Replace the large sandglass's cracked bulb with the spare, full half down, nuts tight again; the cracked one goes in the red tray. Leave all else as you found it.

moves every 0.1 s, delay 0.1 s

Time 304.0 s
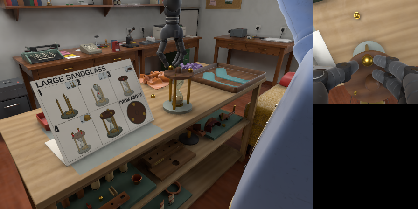C526 R519564502500600500595500531027t500475676i515524678m485524678e629462507

R500499500500550500500
R500498500500550500500
R500499501500549500500e498509507
R501499500500550499500
R501498499500550499500
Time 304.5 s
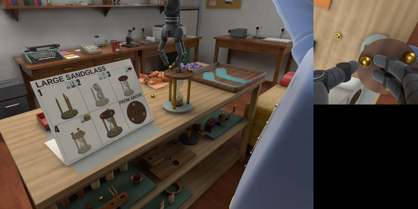C526 R519564503499600500582500442027t500475676i515524678m485524678e629466511

R501499500500549500500e500507505
R501499500500547500500e502494496
R502498499501546500500e502494496
R502498498501547500500
R501499499500549500500e500509507
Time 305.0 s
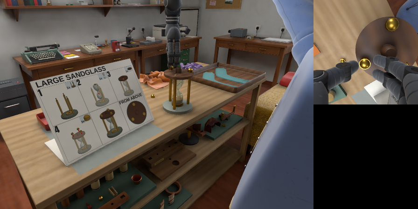C526 R520564503500600501506501400027t500475676i515524678m485524678e629466511

R501500500499548500500e500503502
R500499499500547500500e501494495
R501498498500546500500
R501498497500547500500e501505504
R501499498500547500500
